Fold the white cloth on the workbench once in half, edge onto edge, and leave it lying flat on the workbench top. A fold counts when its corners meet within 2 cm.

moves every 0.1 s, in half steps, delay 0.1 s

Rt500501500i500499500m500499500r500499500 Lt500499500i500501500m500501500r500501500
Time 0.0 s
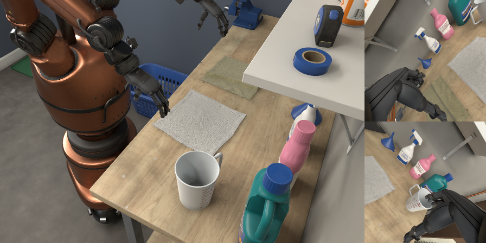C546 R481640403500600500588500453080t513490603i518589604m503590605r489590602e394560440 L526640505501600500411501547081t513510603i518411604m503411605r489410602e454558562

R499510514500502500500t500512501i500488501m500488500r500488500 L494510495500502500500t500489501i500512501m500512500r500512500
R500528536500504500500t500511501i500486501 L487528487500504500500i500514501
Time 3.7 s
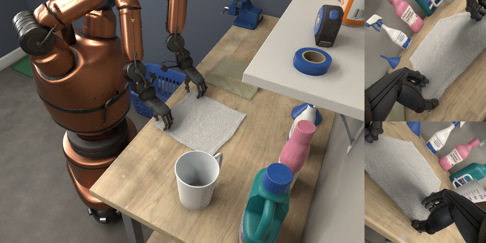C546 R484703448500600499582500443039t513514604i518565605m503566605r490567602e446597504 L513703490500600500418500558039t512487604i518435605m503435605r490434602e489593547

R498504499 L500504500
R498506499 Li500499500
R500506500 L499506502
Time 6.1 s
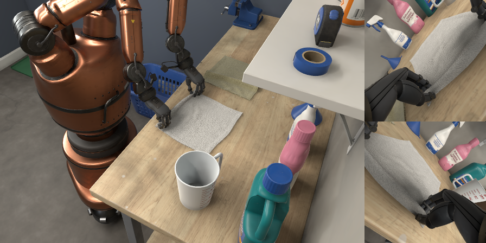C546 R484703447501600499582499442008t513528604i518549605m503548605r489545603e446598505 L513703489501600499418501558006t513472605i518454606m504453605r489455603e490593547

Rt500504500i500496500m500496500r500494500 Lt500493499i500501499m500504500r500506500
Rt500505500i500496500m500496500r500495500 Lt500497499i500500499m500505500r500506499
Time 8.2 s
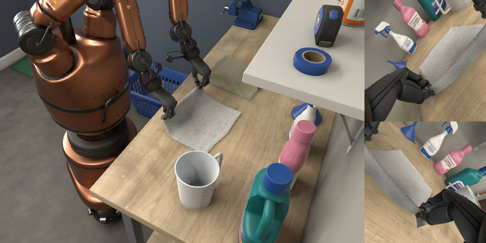C546 R493686442499600501582501443000t513532605i518544606m504542605r489538602e439579490 L521685484500600501418500558000t514468604i519454606m503457605r489462602e480579542

R534456476 L535454474e468472460
R521474486 L521472486
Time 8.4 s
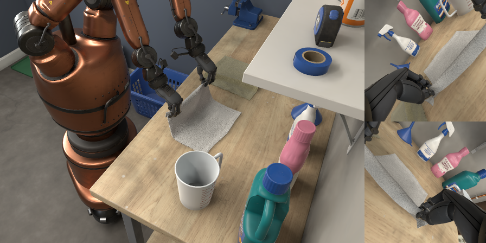C546 R496681439499600500582501443000t513532605i518544606m504542605r489538602e437576483 L525680481500600501418499558000t514468604i519454606m503457605r489462602e476576537

R508490496 L506490495
L502500501500498500500
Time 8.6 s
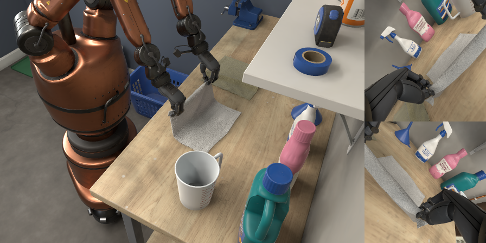C546 R497680439499600500582501443000t512532605i518544606m504542605r489538602e437575482 L526679480500600501418499558000t514468604i519454606m503457605r489462602e475576536

hold
hold
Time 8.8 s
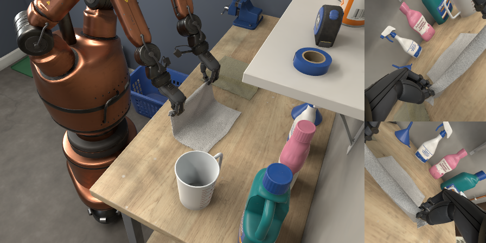C546 R497680439499600500582501443000t512532605i518544606m504542605r489538602e437575482 L526679480500600501418500557000t514468604i519454606m503457605r489462602e475576536

hold
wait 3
R519506485500500497500 L519506485
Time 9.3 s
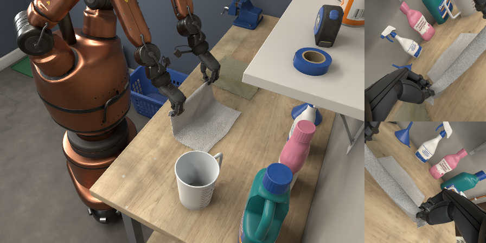C546 R497680439499600500582501443000t512532605i518544606m504542605r489538602e437575482 L526679480500600501418500557000t514468604i519454606m503457605r489462602e475576536

R540514468 L540514468
R554530456 L556530457
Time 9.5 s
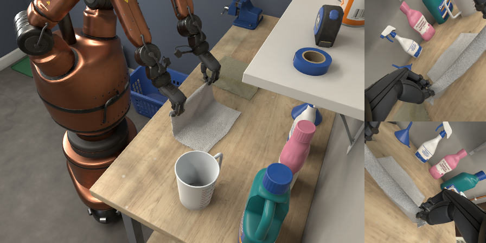C546 R500681437500600500582500443000t512532605i518544606m504542605r489538602e439577478 L528680478500600500418500557000t514468604i519454606m503457605r489462602e476578531

R561542453498500499500 L560544455e496554404
R556554460 L554554459498500499500e498566408
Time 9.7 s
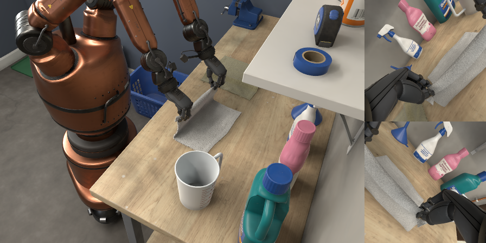C546 R506684432500600500582500443000t512532605i518544606m504542605r489538602e443583472 L535684473499600501418499557000t514468604i519454606m503457605r489462602e476584520

R544560469 L547558465e506572429
R533554477 L535552477e511564453
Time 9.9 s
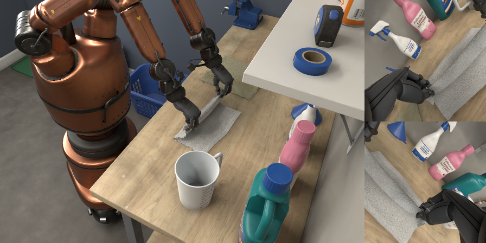C546 R512691428500600500582500443000t512532605i518544606m504543605r489538602e448590468 L540690469500600500418500557000t514468604i519454606m503457605r489462602e476592512

R525540484 L525540484e508550470
R512522491 L513520490e505528486
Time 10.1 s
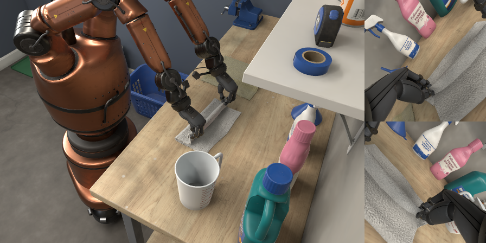C546 R516696426500600500582500443000t512532605i518544606m504543605r489538602e450595466 L544696467500600500418500557000t514468604i519454606m503457605r489462602e477597508

L502506497
hold
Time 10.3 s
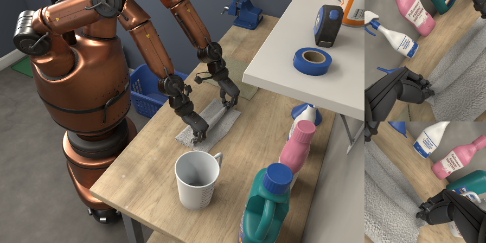C546 R516698425500600500582500443000t512532605i518544606m504543605r489538602e450596466 L545697466500600500418500557000t514468604i519454606m503457605r489462602e477598508

hold
hold
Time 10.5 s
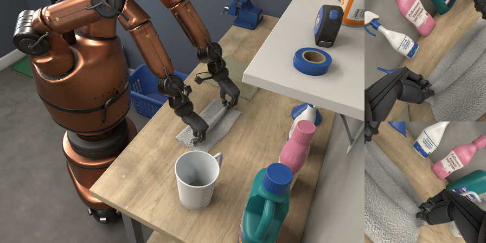C546 R516698425501600500582499443000t512532605i518544606m504543605r489538602e450596466 L545697466500600500418500557000t514468604i519454606m503457605r489462602e478598508

hold
R497500500498500496500t505535481i498480491m500493496r499505502 L491518508t503467482i498519491m501506496r499496502
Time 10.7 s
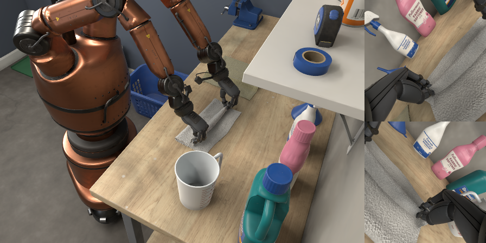C546 R516698425501600500582499443000t512532605i518544606m504543605r489538602e450596466 L545697466500600500418500557000t514468604i519454606m503457605r489462602e478598509

R497500500495500491500t501508498i500505501m499514502r498521505 L494510505495500494500t499494499i499495502m500486503r497477505e563506599
R498500503490500487500t500471501i500529502m499535502r498543502e518534585 L503490502488500483500t498530502i500467501m500465503r498457503
